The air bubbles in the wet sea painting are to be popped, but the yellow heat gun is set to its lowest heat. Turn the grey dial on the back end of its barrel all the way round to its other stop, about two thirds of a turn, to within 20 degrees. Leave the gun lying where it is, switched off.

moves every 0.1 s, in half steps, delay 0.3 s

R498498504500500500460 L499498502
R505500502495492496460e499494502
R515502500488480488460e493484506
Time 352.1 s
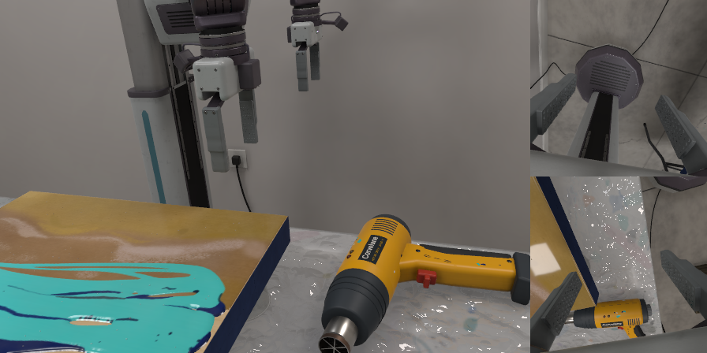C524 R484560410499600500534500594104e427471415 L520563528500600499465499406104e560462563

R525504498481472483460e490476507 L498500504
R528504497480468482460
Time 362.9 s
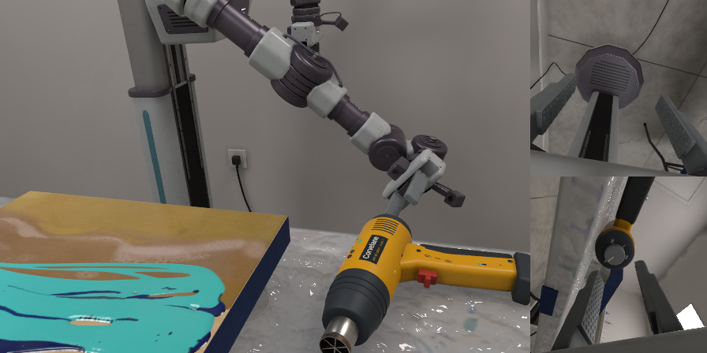C524 R545588412454501411557423470040e513546482 L521564529500600499465499406104e559462562

hold
hold
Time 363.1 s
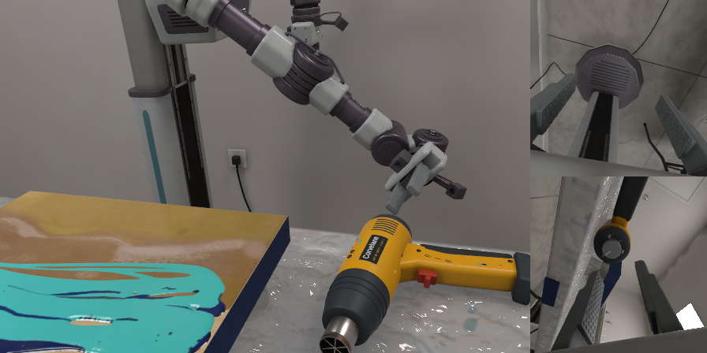C524 R545587413454501411557423470040e513546483 L521563529500600499465499406104e559462562

hold
hold
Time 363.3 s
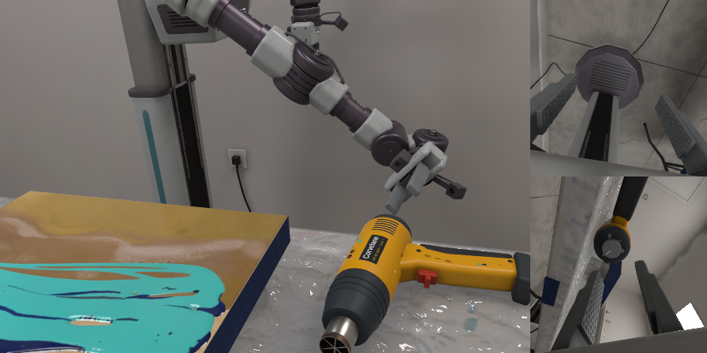C524 R545587413454501411557423470040e513546484 L521563528500600499465499406104e559462562

hold
hold
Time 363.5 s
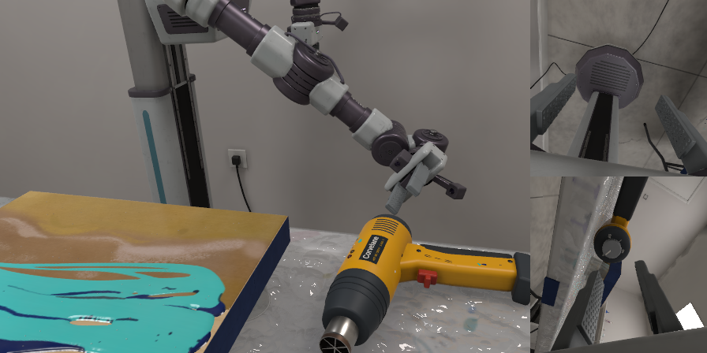C524 R545587413454500411557423470040e513546484 L521563528500600499465499406104e559462562

hold
hold
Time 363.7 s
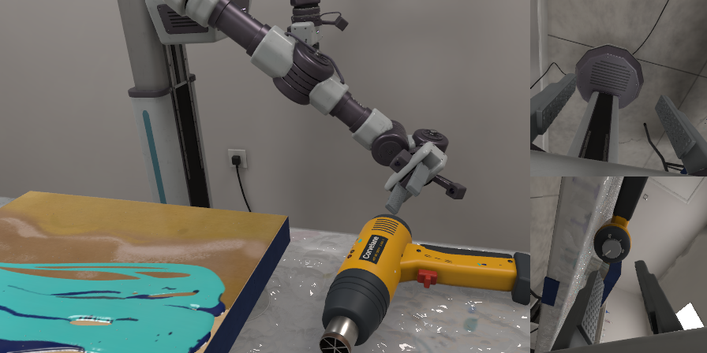C524 R545587413454500411557423470040e513546484 L521563528500600499465499406104e559462562

hold
hold
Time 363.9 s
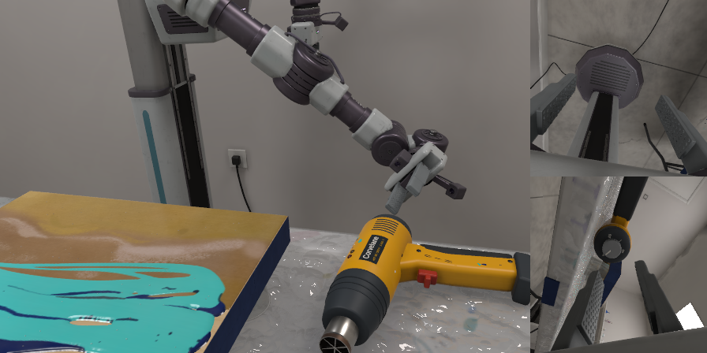C524 R545587413454500411557423470040e513546483 L521563528500600499465499406104e559462562

hold
hold
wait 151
done
